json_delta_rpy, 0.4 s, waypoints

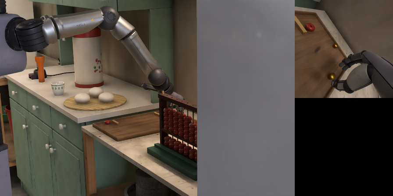R 541 -431 52, 0 0 -100, 96 -26 0, 33, tips 12 17 104, 20 62 106, 5 62 105, -8 34 56. Base. Camera -1053 -1510 628, 77 59 -25, 60 -80 -3

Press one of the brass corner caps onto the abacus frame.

{"arm": {"position": {"x": -0.9, "y": -1.0, "z": -27.6}, "thumb": {"thumb_x": 0.2, "thumb_y": -0.1, "thumb_z": -0.2}, "index": {"index_x": 0.5, "index_y": -0.9, "index_z": -0.7}, "middle": {"middle_x": 0.0, "middle_y": 0.3, "middle_z": -0.8}, "ring": {"ring_x": 0.0, "ring_y": 0.0, "ring_z": 0.1}}}
